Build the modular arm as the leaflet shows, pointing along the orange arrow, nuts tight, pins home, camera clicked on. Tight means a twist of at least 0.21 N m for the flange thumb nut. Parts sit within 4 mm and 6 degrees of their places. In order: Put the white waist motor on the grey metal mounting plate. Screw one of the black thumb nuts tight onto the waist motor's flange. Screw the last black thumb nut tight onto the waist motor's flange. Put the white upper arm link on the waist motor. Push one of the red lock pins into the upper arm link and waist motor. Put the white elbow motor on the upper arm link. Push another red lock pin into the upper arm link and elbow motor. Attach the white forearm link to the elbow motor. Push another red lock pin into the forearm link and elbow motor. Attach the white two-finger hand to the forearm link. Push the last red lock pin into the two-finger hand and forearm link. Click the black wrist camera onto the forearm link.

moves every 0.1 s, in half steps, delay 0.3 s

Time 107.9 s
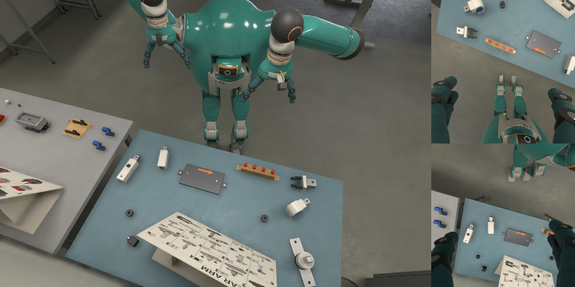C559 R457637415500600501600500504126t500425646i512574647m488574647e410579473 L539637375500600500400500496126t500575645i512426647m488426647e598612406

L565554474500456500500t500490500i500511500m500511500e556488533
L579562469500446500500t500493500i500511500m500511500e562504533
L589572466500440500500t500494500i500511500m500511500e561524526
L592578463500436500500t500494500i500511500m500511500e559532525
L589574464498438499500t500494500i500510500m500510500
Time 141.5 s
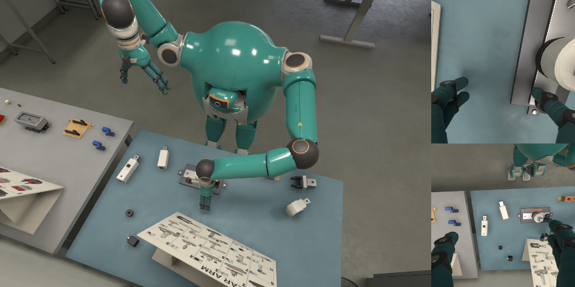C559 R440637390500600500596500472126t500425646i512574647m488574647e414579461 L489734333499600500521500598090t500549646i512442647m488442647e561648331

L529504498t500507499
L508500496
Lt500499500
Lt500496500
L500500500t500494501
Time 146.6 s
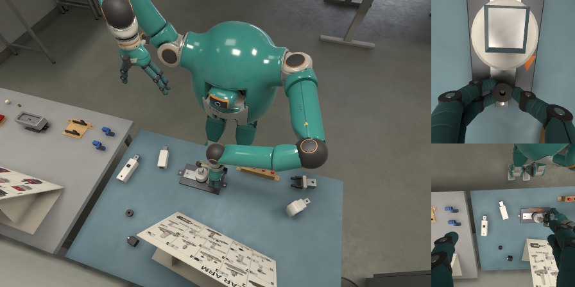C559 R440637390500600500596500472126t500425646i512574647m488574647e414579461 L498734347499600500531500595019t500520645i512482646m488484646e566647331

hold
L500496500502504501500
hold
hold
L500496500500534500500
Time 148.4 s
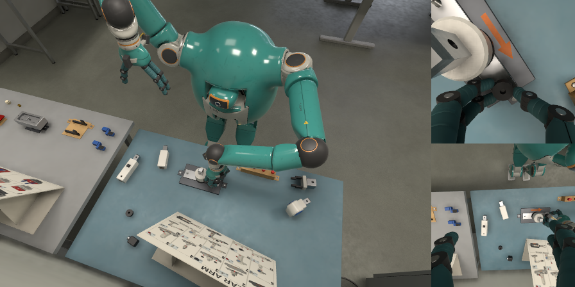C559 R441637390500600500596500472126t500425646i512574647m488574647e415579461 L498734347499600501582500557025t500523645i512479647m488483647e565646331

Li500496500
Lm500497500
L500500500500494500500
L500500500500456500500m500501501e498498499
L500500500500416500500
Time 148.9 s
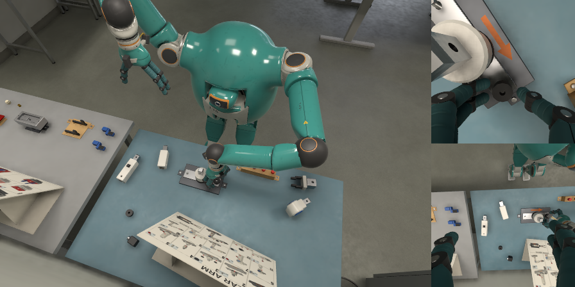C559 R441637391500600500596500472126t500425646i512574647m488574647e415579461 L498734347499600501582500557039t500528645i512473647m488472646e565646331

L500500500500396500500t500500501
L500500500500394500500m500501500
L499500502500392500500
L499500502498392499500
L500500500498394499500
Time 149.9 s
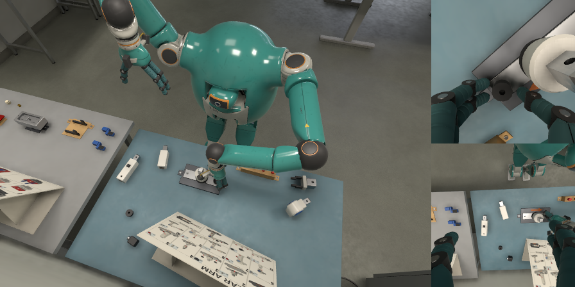C559 R441637390500600500596500472126t500425646i512574647m488574647e414580461 L498734347499600500443499582039t500528646i512473647m488473647e567649331

Lt500495500i500505500m500504500
Lt500494500i500506500m500505500
Lt500494500m500505500
Lt500494500i500506500m500505500
Lt500494500i500506500m500505500
Lt500499500i500506500m500505500
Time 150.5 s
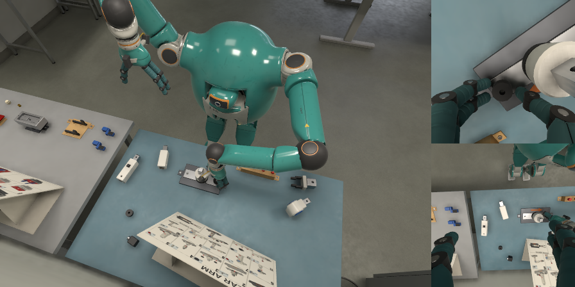C559 R441637391500600500596500472126t500425646i512574647m488574647e414580461 L497734347499600500442499581030t500524646i512477647m488476647e567650331

L500500500500504500500i500501499m500505500
L500500500500520500500t500496499i500503499m500501500
L500502500500540500500t500484494i500511496m500508497
L500500500500550500500t500474488i500520492m500516493
L501500498500548500500
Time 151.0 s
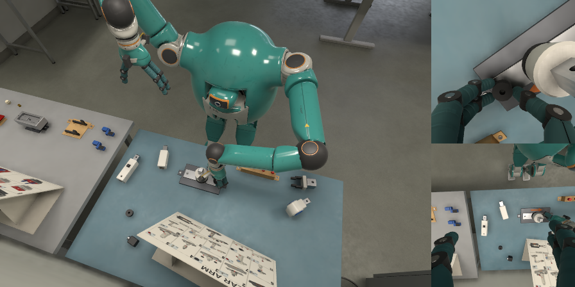C559 R441637390500600500596500472126t500425646i512574647m488574647e414580461 L498734347499600500445499583024t500522646i512480647m488482647e567649331

L501500498500530500500t500474488i500521492m500518493
Lt500472486i500523491m500520492
Lt500469483i500525489m500522490
hold
L499498497500508500500
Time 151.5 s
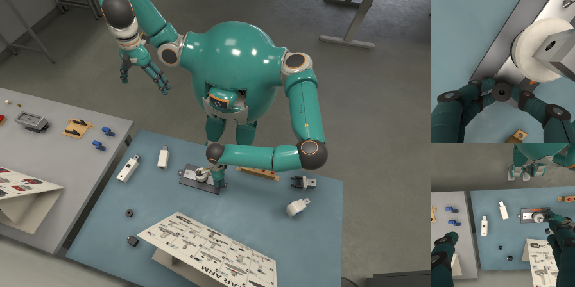C559 R441637391500600500596500472126t500425646i512574647m488574647e414580461 L498734347499600500476499597019t500519645i512481646m488483646e566649331

L499498497500538500500
L501498498500564500500
L499498497500550500500
L499498497500522500500
hold
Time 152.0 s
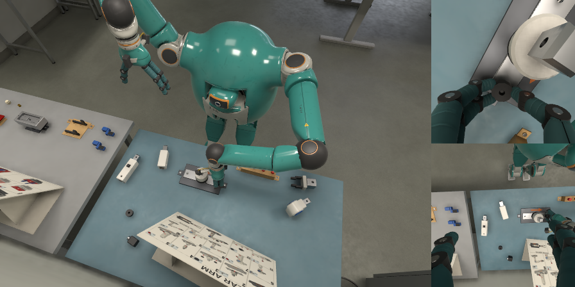C559 R441637391500600500596500472126t500425646i512574647m488574647e414580461 L498734347499600500493500600019t500518645i512482646m488483646e566648331

hold
L499498497500538500500e497488501
L499498497500570500500
L499498497500554500500
hold
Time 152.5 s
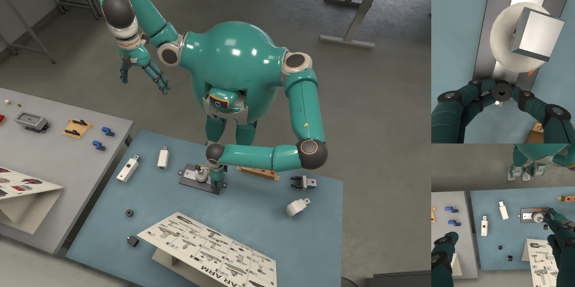C559 R441637391500600500596500472126t500425646i512574647m488574647e414579461 L498734347499600501512500599019t500518645i512481646m488483646e566647331

Li500527488m500518492
hold
L494498500499508502500
L494498500501538503500
L494498500502566501500
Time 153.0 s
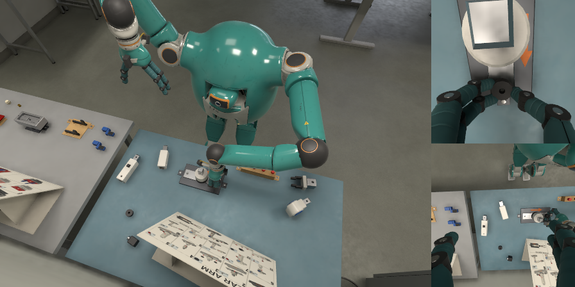C559 R441637390500600500596500472126t500425646i512574647m488574647e415579461 L498734347500600500541500591018t500518645i512480646m488486645e566646331

L493498502500552500500t500470484i500528488m500515493
hold
Li500530487m500510495
hold
hold
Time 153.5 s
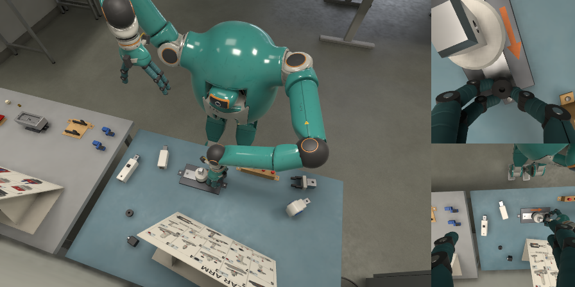C559 R441637390500600500596500472126t500425646i512574647m488574647e415579461 L499734346500600500568500573016t500518645i512479647m488490644e566646331

R500500500
R503500499498500495500
R506502494495502490500
R510502491493504485500e493508508
R516502486491504478500e492508510
R519498483489506473500e488512510
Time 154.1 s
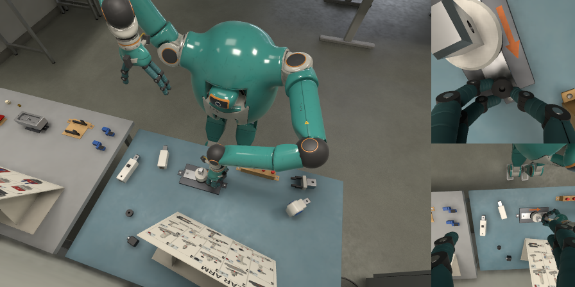C559 R442637390504600499596496471126t500425646i512574647m488574647e414580461 L499734346500600500569500573016t500518645i512479647m488490644e566646331

R521496478486508469500e483514513
R523492472483510464500e480516514
R525484466481512459500e479518516
R523476459478514456500e477520515 Lm500509496
R519470454475518453500e473524516
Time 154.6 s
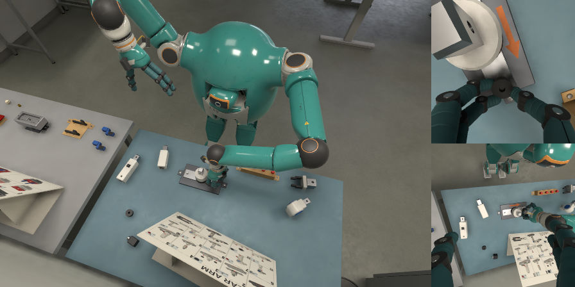C559 R448636384529595487589468467126t500425646i512574647m488574647e410583464 L499734346500600500569500573016t500518645i512479647m488490644e566646331

R512462449474524448500e470526517
R503454446475528446500e469530514
R488448438475532444500e468534512
R471444434476538442500e468536512
R453446430477544441500e466538511
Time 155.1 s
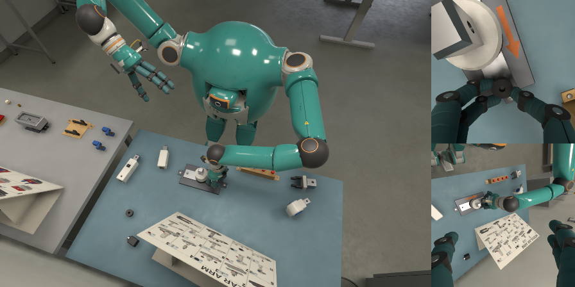C559 R454626370561568459557426464126t500425646i512574647m488574647e403589467 L499734346500600500569500573016t500517645i512479647m488490644e566646331

R434452429481548440500e466540507
R414464431485552441500e465542502
R397480433489556443500e466544500
R387496436495556449500 Li500531486m500508496
R385514442499556455500
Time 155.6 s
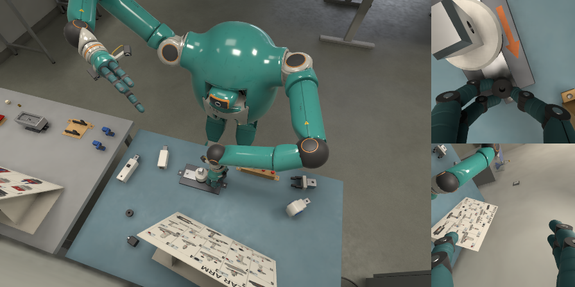C559 R440612350561523424496405468126t500425646i512574647m488574647e394599469 L499734346500600500569500573016t500517645i512479647m488490644e566646331

R389528447503556461500
R398544453508552467500
R406556460514550473500e468548470
R419564465520546475500e471548464
R440566472523542477500
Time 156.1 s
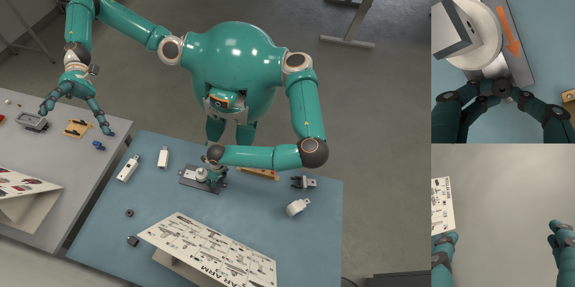C559 R410617334520507402446417483126t500425646i512574647m488574647e385612465 L499734346500600500569500573016t500517645i512479647m488490644e566646331

R462556476528536474500
R490534481530524475500e481534446
R514520486531510473500e487524447
R529512489532502471500
R533530484539498467500
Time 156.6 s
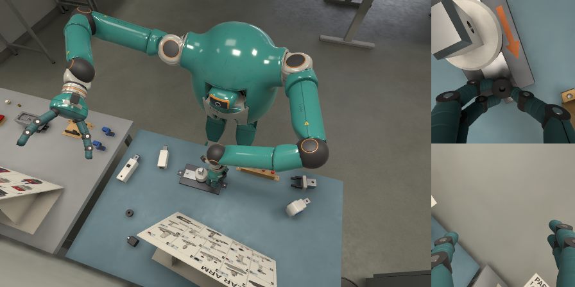C559 R396633326491530405424436487126t500425646i512574647m488574647e379623453 L499734346500600500569500573016t500518645i512479647m488490644e566646331

R530544477541498468500e500516423 Le494500500
R525556471541500474500e504502423
R523558477541502481500e511492428 Li500531485m500507497
R523562485543500486500e514492431
R517560495545498493500e518484438
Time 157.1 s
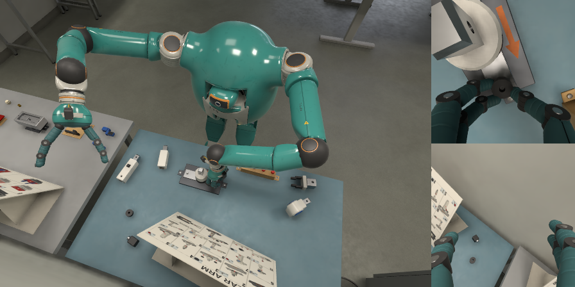C559 R405643321502562421411465470126t500425646i512574647m488574647e378627435 L499734346500600500569500573016t500517645i512479647m488490644e566646331

R512564507547496500500e519486441
R507556515545494506500e520482450
R503552522544494507500e520484456
R497534526538494505500e519480464
R496534528538494505500e519486466
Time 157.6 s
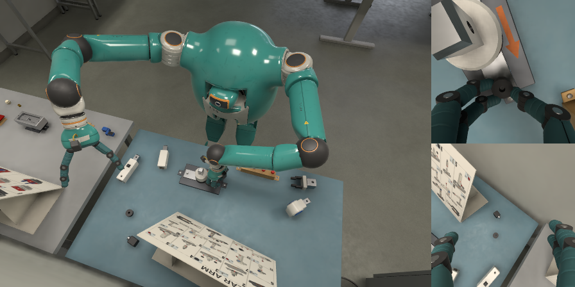C559 R410660322507589454411485458126t500425646i512574647m488574647e383624419 L499734346500600500569500573016t500517645i512479646m488490644e566646331

R497524526534494506500e519482471
R498514525528494506500e517482476
R496510522524494504500e515484482
R497506520520496503500e514488479
R496502516516496504500e512488485
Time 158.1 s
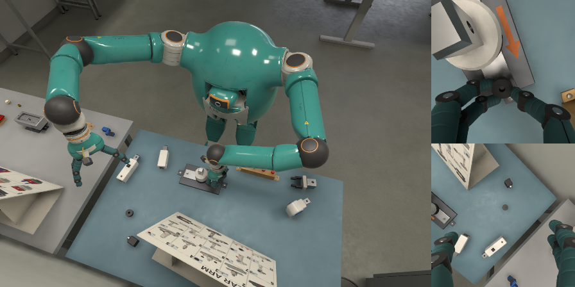C559 R409667330503599485414495449126t500425646i512574647m488574647e388619410 L499734346500600500569500573016t500517645i512479646m488490644e566646331

R497502514514498503500
R497498509509498503500
R498500506
hold
hold
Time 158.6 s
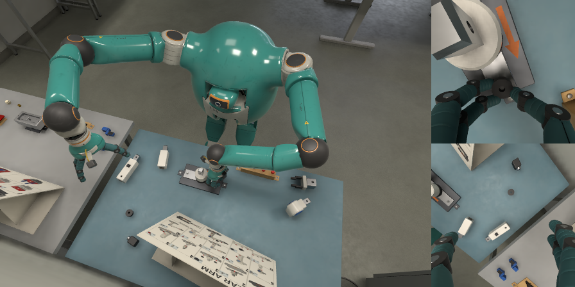C559 R408668334500600499416500446126t500425646i512574647m488574647e390617407 L499734346500600500569500573016t500517645i512479646m488490644e566646331

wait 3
R497502501
Li500532485m500506498
hold
R497500501
hold
R498504499t500505500i500495500m500495500 Lt500479490i500524490m500505498
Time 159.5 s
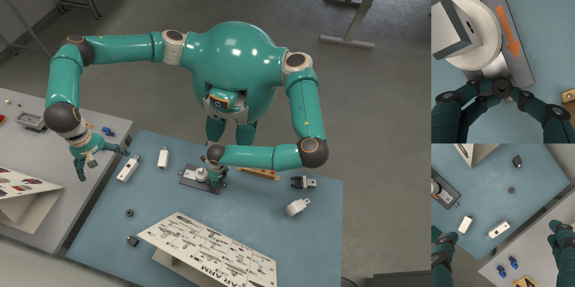C559 R408668334500600500416500446126t500425646i512574647m488574647e390617407 L499734346500600500569500573016t500517645i512479646m488490645e566646331

R498520493t500512500i500488500m500488500 Lt500493498i500507498m500501500
R498542487 Lt500501500i500499500m500499500
R497566478t500510499i500489499m500489499 Lt500502500i500498500m500498500
R498584471t500507500i500489500m500489500e506532472 L492496505t500503500i500497500m500496500
R497594467t500506500i500489500m500489500e509534469 L492488505t500503500i500496500m500494500
R498600465t500506500i500488500m500488500e512540466 L494478506t500508500i500494500m500484501
R498602465500502500500t500506500i500489500m500489500 L505466504502498501500t500508500i500497500m500484501
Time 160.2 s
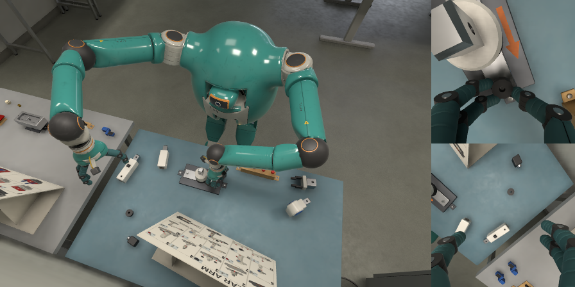C559 R408679331500600500416500446104t500439646i512559647m488559647e391622403 L499734346500600500569500573020t500520645i512477647m488489645e565646331

R498602463t500507500i500488500m500488500 L522456499500492500500t500505500i500499500
R500606464t500508500i500488500m500488500 L546452497500484500500t500501500m500496501
R500602464t500509500i500488500m500488500 L563444495500478500500m500501500
R499596468t500509500i500495500m500495500 L577440494500474500500
R499586472t500509500i500495500m500495500e529548468 L582440496503472499500e591450518
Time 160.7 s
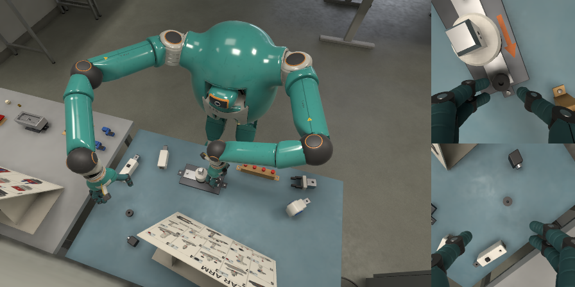C559 R408706321500600501415501447077t500448646i512542647m488542647e396636392 L501726347500600500566500575040t500529645i512472647m488471646e571639331

R499568480t500509500e523536477 L585442494503472499500m500501500e592450527
R500548489t500500499i500499500m500499500 L585442494501472498500
R499524496t500509499i500491499m500491499 L585440494500472500500
Rt500504500i500499500m500499500 L585442494501472498500
Rt500505500 L585442494501472498500
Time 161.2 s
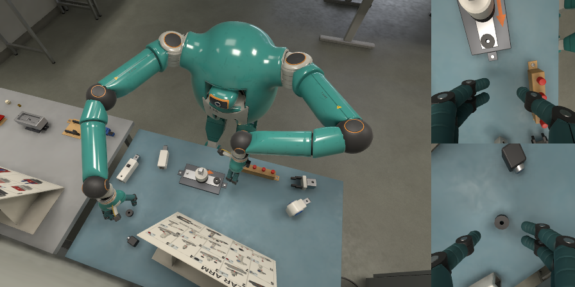C559 R408729314500600501415501447055t500461646i512533647m488533647e403648385 L522710345499600501546500589038t500528645i512473647m488473646e596627337

Rt500502500 L584442496501472498500
L584442496501472498500
L583442494500472500500
L583444494500472500500
L583442494501472498500
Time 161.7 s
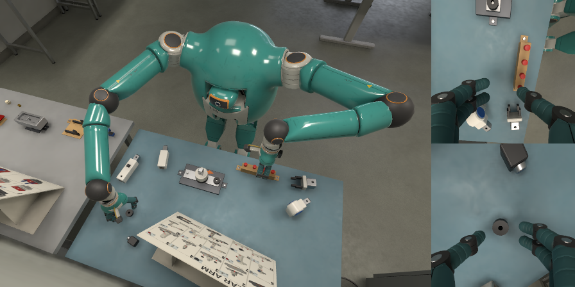C559 R408731314500600500415500447048t500466645i512531647m488531647e403649385 L545694344499600500520500598038t500528645i512473647m488473646e621620354

L585442494503472499500
L583442494503474499500
L579446494500474500500
L570452495500476500500
L554462498501482498500
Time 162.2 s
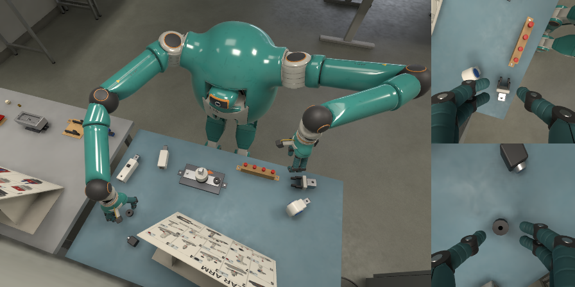C559 R408731314500600500415500447048t500467645i512532647m488532647e403649385 L568678342499600501494499600038t500528645i512473647m488473646e638618376

L537474498501488498500
L518488498
hold
L500500500
hold
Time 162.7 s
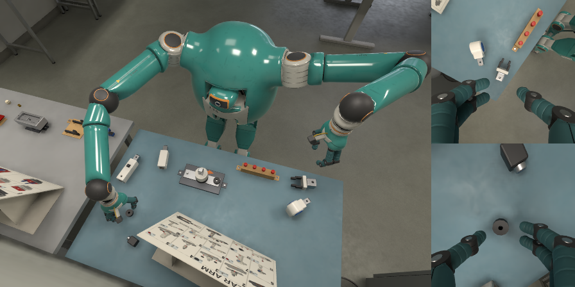C559 R408731314500600500415500447048t500467645i512532647m488532647e403649385 L583668341499600500477500597038t500528645i512473647m488473646e642619387

hold
hold
R501500498 L501502498
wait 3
R505512504
R508524507
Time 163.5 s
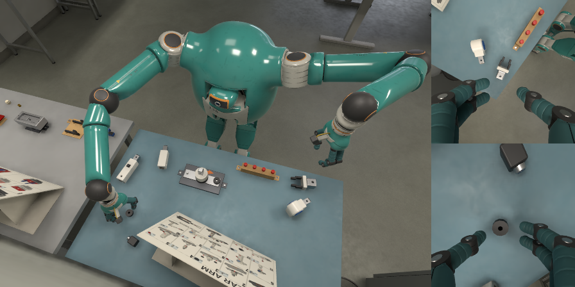C559 R408731314500600500415500447048t500467645i512532647m488532647e403649385 L584668341499600500477499597038t500528645i512473647m488473646e642619387

R506530506
R503528503
R501524503
R500518500
R501508498497500501500
hold
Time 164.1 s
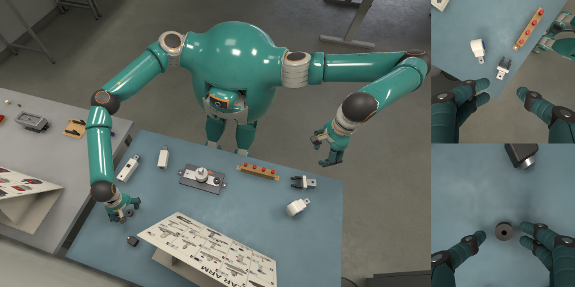C559 R409737315500600500415500447048t500467645i512532647m488532647e404653385 L584668341499600500477499597038t500528645i512473647m488473646e642619387

R499500502
hold
Rt500504500i500496500m500496500
Rt500512500i500488500m500488500
Ri500488500m500488500
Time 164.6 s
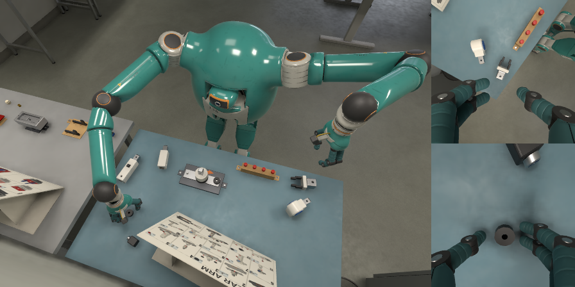C559 R409738315500600499415499447048t500467645i512532647m488532647e403653385 L584668341499600500477500597038t500528645i512473647m488473646e642619387

Rt500512500i500488500m500488500
Rt500503500i500499500m500499500
Rt500509497i500493497m500493497
Rt500520491i500484493m500484493
Rt500529485i500476490m500475490
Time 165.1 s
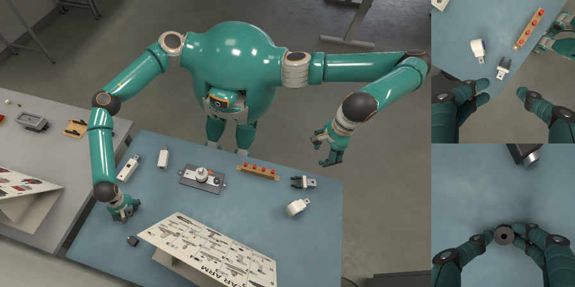C559 R409738315500600499415499447024t500479646i512520647m488520647e403653385 L584668341499600500477500597038t500528645i512473647m488473646e642619387

hold
Rt500528486i500478491
R500498500m500477490
R500488500t500527486
R500474500
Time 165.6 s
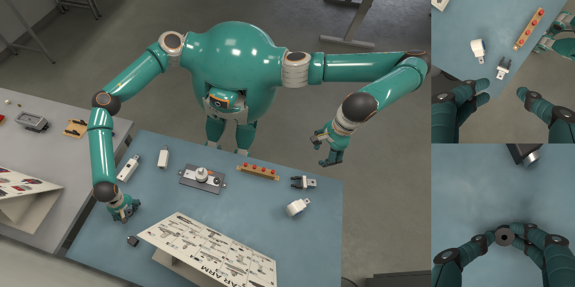C559 R409739315500600499415499447019t500481644i512517645m488518646e403653385 L584668341499600500477500597038t500528645i512473647m488473646e642619387

R500466500
R500464500
R500478500
R500492500
hold
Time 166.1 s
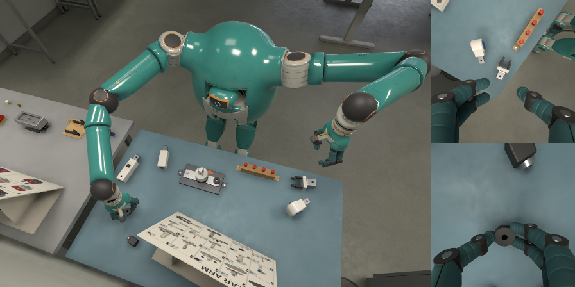C559 R409732315500600499415499447019t500482644i512517645m488518646e402649386 L584668341499600500477500597038t500528645i512473647m488473646e642619387

hold
R516498510500490500500
R532496522500478500500e488482510
R550494537500466500500
R564492546500456500500
R577492558500446500500
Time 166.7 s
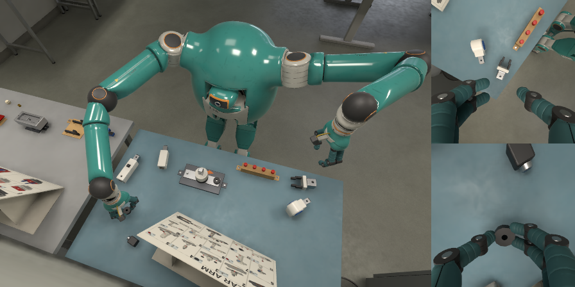C559 R411731317500600499418499443019t500482644i512517645m488518646e400647387 L584668341499600500477499597038t500528645i512473647m488473646e642619387

R588490563500440500500
R593490567499438502500e492478510
R593490567499436502500e499480502
R593490567502436501500e503484497
R593490567502436501500e510490489
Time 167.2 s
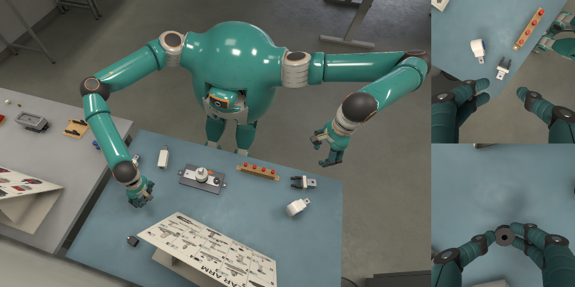C559 R431728331500600498453499412019t500482644i512517645m488518646e396642392 L583668341499600500477499597038t500528645i512473647m488473646e642619387

R589490566502438501500e514492484
R586492563500440500500e520494480
R574496554500450500500
R559498543499460502500
R537512526502474501500
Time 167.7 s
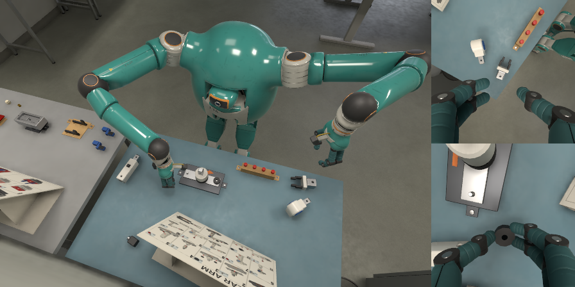C559 R455726349500600498511498401019t500482644i512517645m488518646e399639389 L584668341499600500477499597038t500528645i512473647m488473646e642619387

R516522510
R503518503501498498500
hold
R500502500500500500500
L500500500
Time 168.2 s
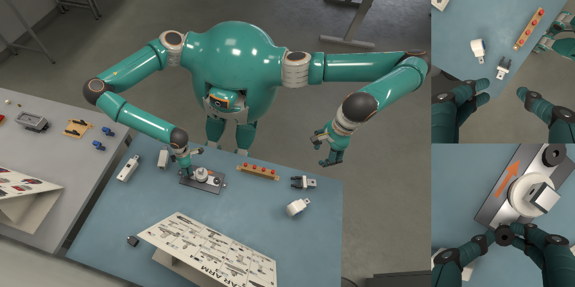C559 R466728357500600498536498407019t500482644i512517645m488518646e402641386 L584668341499600500477499597038t500528645i512473647m488473646e642619387

hold
R499504502497500501500
R499508504497498501500
R500510506497498501500
R500510506497500501500
